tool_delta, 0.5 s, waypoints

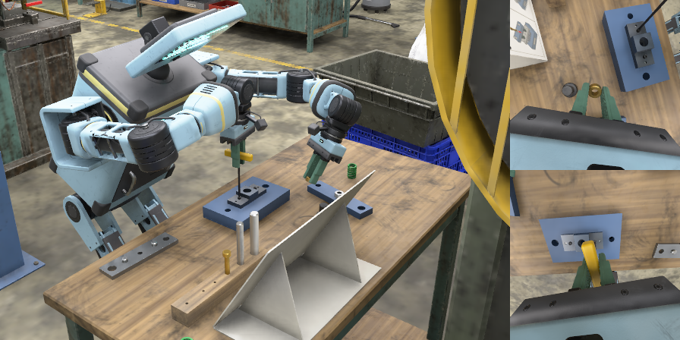R -51 771 1547, 0 100 0, -48 0 -88, 15. L 150 822 1546, -43 88 -20, -43 0 90, 22. Base. Camera 940, 0 46 89, 100 1 0

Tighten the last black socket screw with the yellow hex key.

R500500500500499384485 L501500499500500500478 B500500500
